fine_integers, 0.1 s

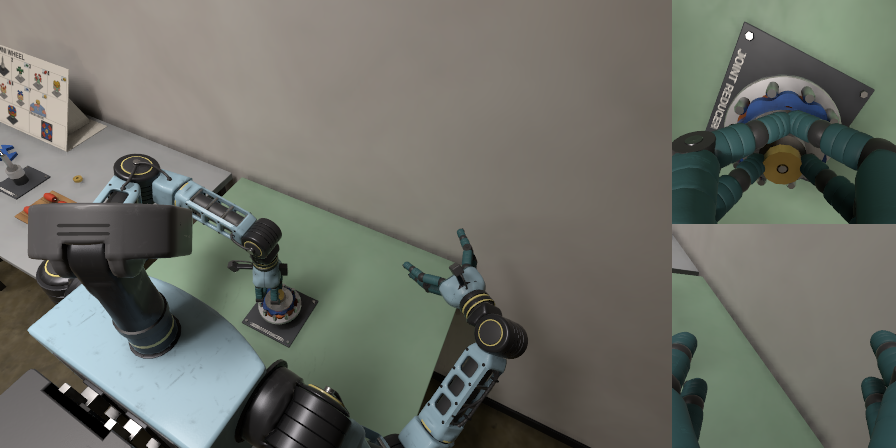R 518 -277 314, 66 72 -20, 72 -55 42, 112, tips 19 -66 131, 19 66 131, -19 66 131, -19 -66 131. L 362 69 96, 0 0 -100, 88 47 0, 0, tips 19 8 126, 19 -2 124, -19 -20 131, -19 18 130. Base. Camera -54 -334 997, 59 31 -75, 50 -87 3
51776,-27723,31387,-18193,-13474,-18133,11170,1857,-6590,13114,1857,6576,13119,-1857,6576,13119,-1857,-6577,13119,36204,6852,9555,-16219,-26900,-10,0,1873,765,12562,1857,-200,12356,-1857,-1988,13076,-1857,1832,13036,0,0,0

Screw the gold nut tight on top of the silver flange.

51767,-27720,31389,-18189,-13484,-18145,11170,1857,-6583,13117,1857,6567,13123,-1857,6567,13123,-1857,-6567,13123,37191,7021,9615,-22870,-21517,-1,0,1872,-705,11704,1857,1899,10746,-1857,2201,10279,-1857,-2170,10288,-22,-2,0
